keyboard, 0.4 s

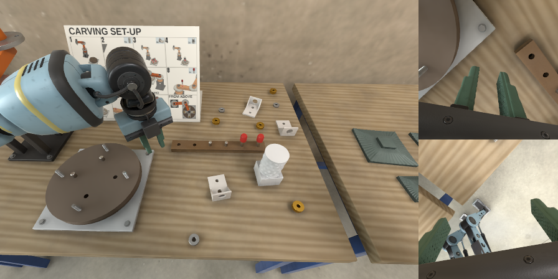R 482 268 44, 0 100 -1, 82 -1 -58, 110. L -145 383 302, 0 100 0, 83 0 56, 26. Base. Head 0 50. Camera 472, 0 77 64, 100 0 0

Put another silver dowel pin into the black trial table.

L> d88 f3 w34 q6
